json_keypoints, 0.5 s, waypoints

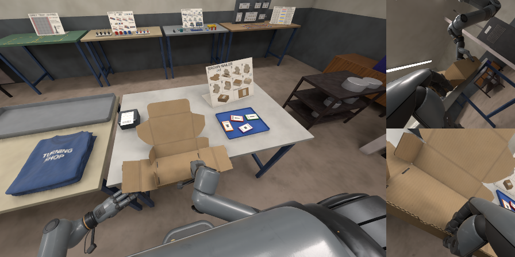R 352 -85 838, -8 7 -99, 99 -13 -9, 0, tips 16 35 122, 24 48 123, 6 52 123, -13 54 120. L 346 233 776, 44 -64 -63, -17 63 -75, 72, tips 17 -2 124, 28 -91 125, 6 -91 124, -17 -92 121. Base. Head -14 49. Camera 125 -18 1460, 64 -16 -75, -25 -97 0
{"right": {"points": [361.3, -92.7, 957.5, 341.7, -83.2, 839.1, 361.4, -85.9, 837.3], "thumb": [15.8, 35.0, 122.4], "index": [23.6, 47.7, 123.0], "middle": [5.6, 52.0, 123.1], "ring": [-13.2, 53.8, 119.8]}, "left": {"points": [293.3, 310.0, 852.0, 338.0, 262.8, 741.1, 353.5, 204.1, 810.8], "thumb": [17.0, -2.1, 123.8], "index": [27.6, -91.4, 124.5], "middle": [5.6, -90.9, 124.4], "ring": [-16.6, -91.7, 120.9]}, "base": [0.0, 0.0, 0.000], "head": [-0.251, 0.852]}

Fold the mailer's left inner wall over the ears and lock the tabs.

{"right": {"points": [308.0, -95.8, 919.6, 333.1, -83.8, 802.5, 352.1, -86.5, 808.0], "thumb": [22.1, 65.3, 108.4], "index": [21.6, 23.7, 107.6], "middle": [5.6, 47.2, 120.7], "ring": [-13.3, 51.6, 119.0]}, "left": {"points": [283.6, 267.3, 911.7, 354.1, 224.4, 812.9, 330.4, 154.9, 869.9], "thumb": [17.1, -2.1, 123.8], "index": [27.7, -91.5, 124.5], "middle": [5.6, -91.7, 124.3], "ring": [-16.7, -91.9, 120.9]}, "head": [-0.252, 0.852]}
